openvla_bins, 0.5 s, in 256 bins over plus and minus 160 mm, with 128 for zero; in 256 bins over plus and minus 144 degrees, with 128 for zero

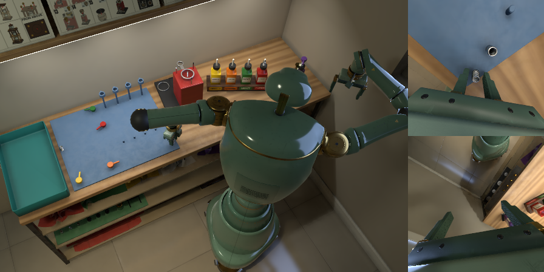R 639 -197 1679, -4 55 83, -95 -29 15, 110. L -160 23 1925, -4 55 83, 44 -74 51, 32. Base. Camera 2451, 4 -55 -83

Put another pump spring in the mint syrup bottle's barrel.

128 128 128 128 128 128 255 128 129 130 128 128 128 51 128 128 128
